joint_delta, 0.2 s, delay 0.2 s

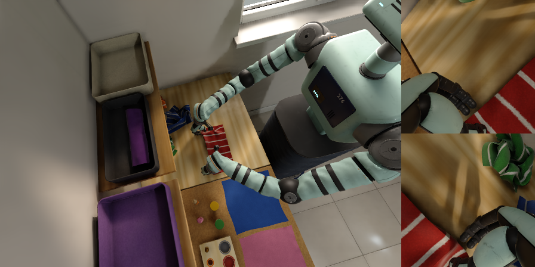R joints 42 18 -26 69 57 -100 59, 531 -161 24, -40 0 -91, 91 0 -40, 24, tips 13 21 105, 18 57 105, 3 58 105. L joints 53 15 -47 61 64 -93 72, 530 65 24, -41 0 -91, -91 0 41, 24, tips 12 -21 105, 18 -58 106, 3 -58 106. Torso joints 300. Base. Camera 575 254 955, -4 -40 -92, -97 24 -7

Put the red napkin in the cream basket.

R502500501498501499500501t500499500i500501500m500500500 L502500501498501499499500t500500500i500500500m500501500 B500500500
